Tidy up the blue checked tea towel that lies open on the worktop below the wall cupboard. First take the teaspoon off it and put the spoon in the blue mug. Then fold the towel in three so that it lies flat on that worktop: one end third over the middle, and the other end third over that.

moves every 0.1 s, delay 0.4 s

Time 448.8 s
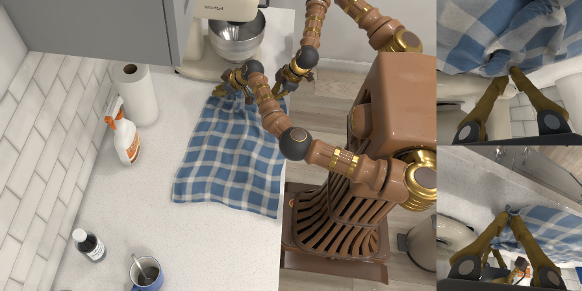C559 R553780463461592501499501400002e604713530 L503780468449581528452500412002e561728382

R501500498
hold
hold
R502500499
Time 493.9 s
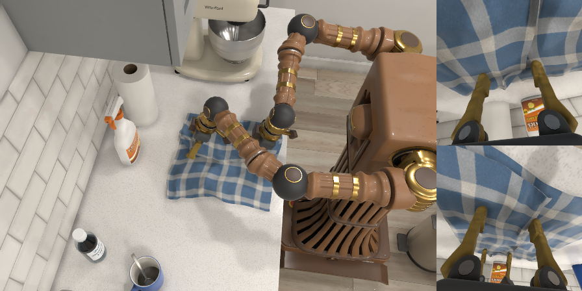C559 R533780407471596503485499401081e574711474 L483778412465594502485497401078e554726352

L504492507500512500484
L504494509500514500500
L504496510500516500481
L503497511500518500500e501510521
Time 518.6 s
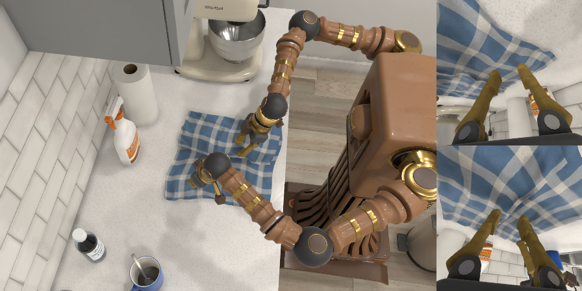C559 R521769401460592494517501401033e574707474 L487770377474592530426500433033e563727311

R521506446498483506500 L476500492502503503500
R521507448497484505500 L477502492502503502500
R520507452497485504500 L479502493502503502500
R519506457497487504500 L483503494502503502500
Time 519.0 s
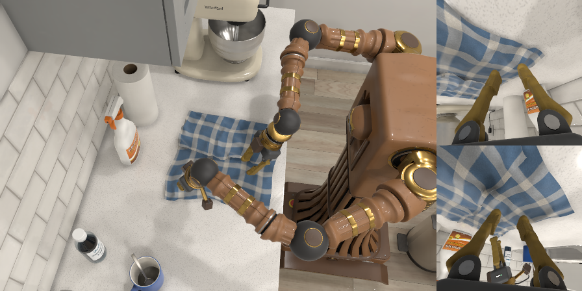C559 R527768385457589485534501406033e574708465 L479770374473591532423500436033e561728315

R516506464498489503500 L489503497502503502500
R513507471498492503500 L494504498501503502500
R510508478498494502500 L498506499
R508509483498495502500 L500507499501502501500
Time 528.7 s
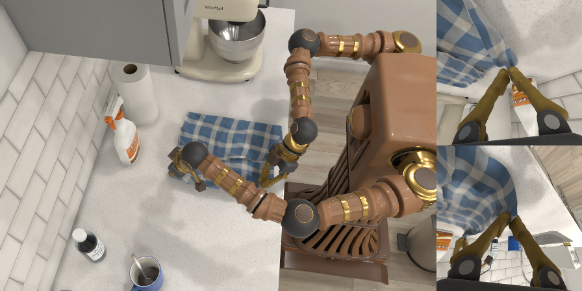C559 R536766370457585470537486408002e573712460 L470766384466589531438504421001e557724328

hold
hold
hold
hold
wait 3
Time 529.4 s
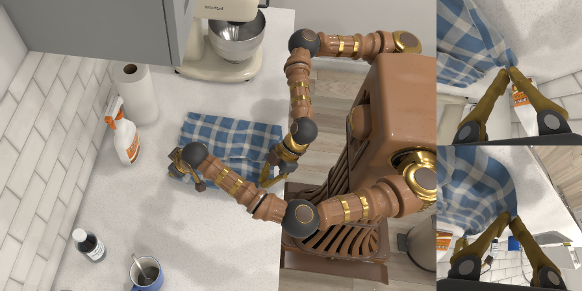C559 R536766370457585470537486408002e573712460 L470766384466589531438504421001e557724328

hold
hold
hold
hold
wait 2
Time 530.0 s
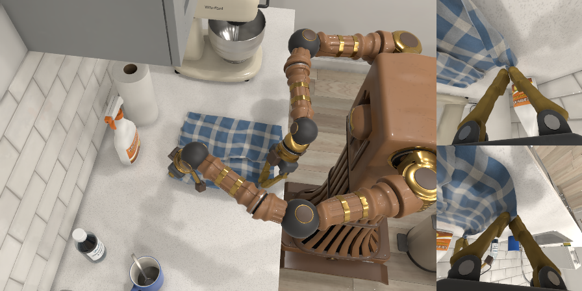C559 R536766370457585470537486408002e573712460 L470766384466589531438504421001e557724328

hold
hold
hold
hold
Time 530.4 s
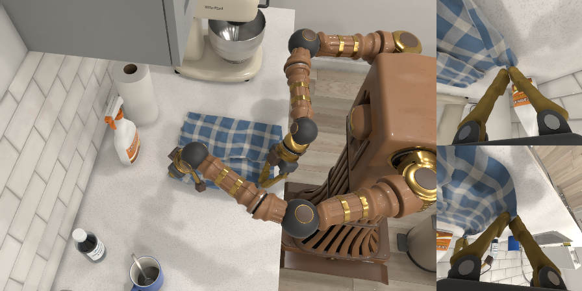C559 R536766370457585470537486408002e573712460 L470766384466589531438504421001e557724328

hold
hold
hold
hold
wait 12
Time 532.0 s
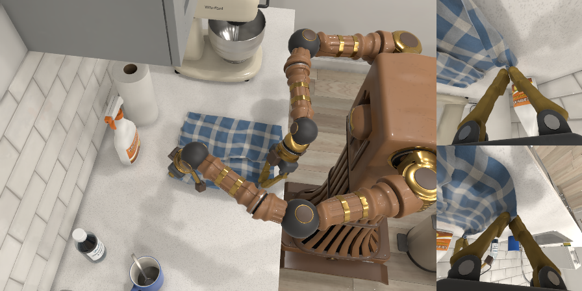C559 R536766370457585470537486408002e573712460 L470766384466589531438504421001e557724328

hold
hold
hold
hold
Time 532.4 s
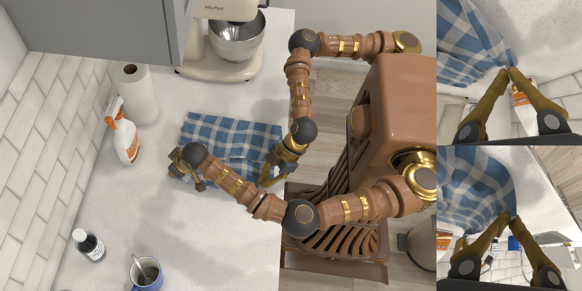C559 R536766370457585470537486408002e573712460 L470766384466589531438504421001e557724328

hold
hold
hold
hold
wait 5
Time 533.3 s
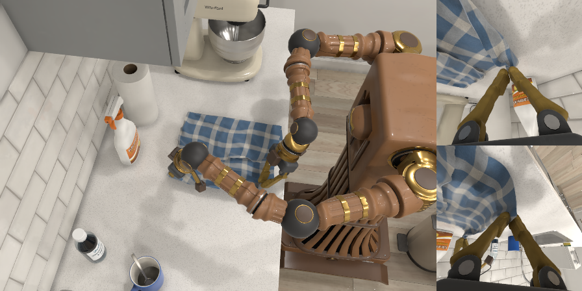C559 R536766370457585470537486408002e573712460 L470766384466589531438504421001e557724328

hold
hold
hold
hold
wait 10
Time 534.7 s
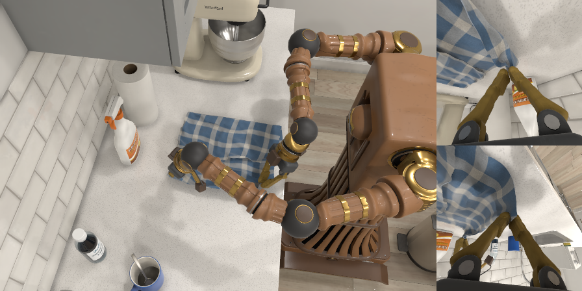C559 R536766370457585470537486408002e573712460 L470766384466589531438504421001e557724328

hold
R503493507499504499500 L503492506500496500500
R504487514497507497500 L502486513501493499500
R505481519496509496500 L502480519501490499500
R506480521496510495500 L502478520501489499500
R506479520497510495500 L502478520502488499500
R506479520497510495500 L502478518502488500500
R506479520497510496500 L503478519502488500500
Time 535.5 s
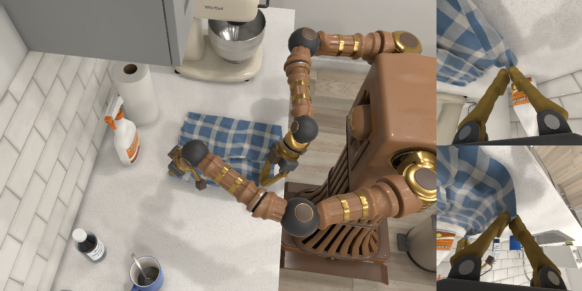C559 R537764372457585471533485407002e573711462 L469764385466589530441504420001e556723329

R507480521496510496500 L504478520502489500500
R507481520496510496500 L504477520503489500500
R507482519497510496500 L504478519503489501500
R506484519497510496500 L505480518503489501500
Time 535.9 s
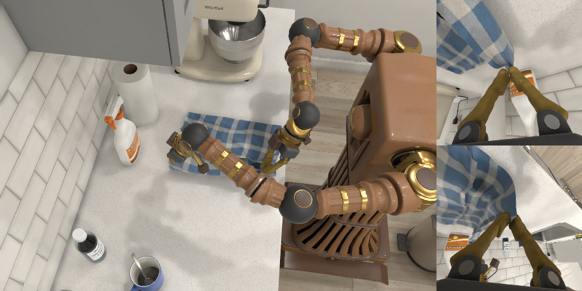C559 R538758379458586472522479405002e574708468 L469758392463589527452507413001e555718335

R506487518497510496500 L506482517503488501500
R505490518497510496500 L506485517503489501500
R506492517497510496500e500508515 L507488517503489500500
R506496516496510496500 L508494517503489499500
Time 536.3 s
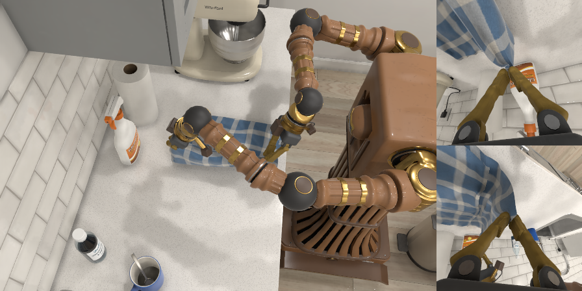C559 R540752386459587472510474404002e575705474 L469751399460588525463509407001e555714342

R506500516496511496500 L509500517504489499500
R506505517496511496500 L509506518505489498500
R506508518496511496500 L509508518505489499500
R506510519496511497500 L509511520505488498500e500515534
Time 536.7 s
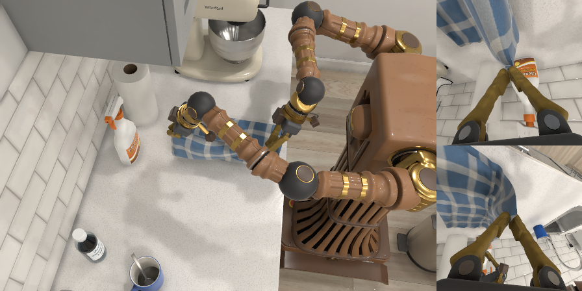C559 R541748392460588474498471404002e576703479 L469746405457587522476512404000e556710347

R506512520496511497500 L509512521505489499500e500516534
R507514520496511497500 L510514522506489498500e500517535
R506516520496511497500 L510516521506489498500
R506517521495510497500 L510516521506489499500
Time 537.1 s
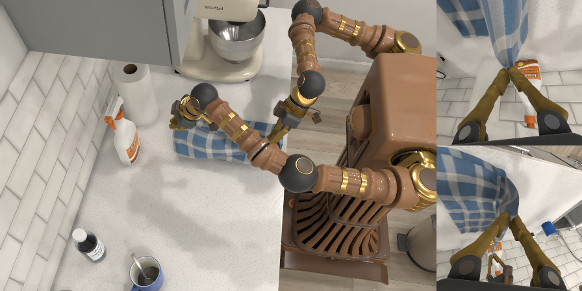C559 R543749397460588474485466407002e577705484 L470747411456587521488517402000e556710351

R507518521495510497500 L510517521505489499500
R507518521496510497500 L511518521505489499500
R507518521496510497500 L511519522505489499500
R506518521496510497500 L511519521506489499500
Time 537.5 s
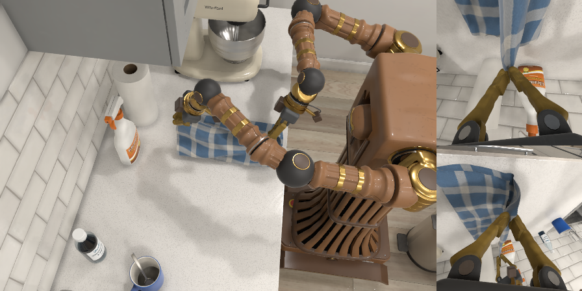C559 R544754404460588475472462412002e578707491 L472751418455587520501523403000e555713356

R506517521496510497500 L511518521506489499500
R506517521496511497500e506522521 L511517521506489498500
R507517521496511497500 L511517521505490498500
R506517521496510497500 L511518520505490498500
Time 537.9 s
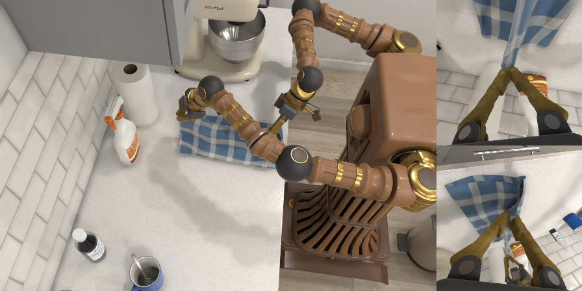C559 R546760411460588475461459418002e580711498 L474757426454587519514529405000e556716361

R506516520496509497500 L510517518505490499500
R505511514497507498500 L509511512
L508506505502496500500
R503501502
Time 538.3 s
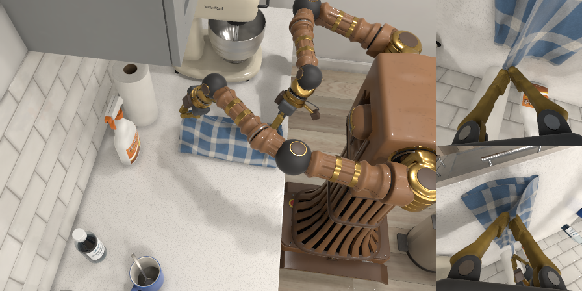C559 R547766418460588475450456425002e582716505 L475764433454587519527534410000e557718367

L507499497
hold
hold
hold
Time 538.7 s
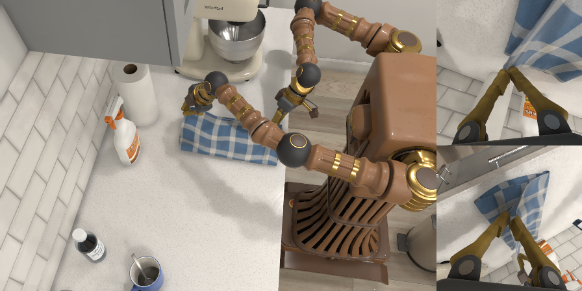C559 R549770424460588475443455431002e585719510 L476768439453586518535537414000e558721373

hold
hold
hold
hold
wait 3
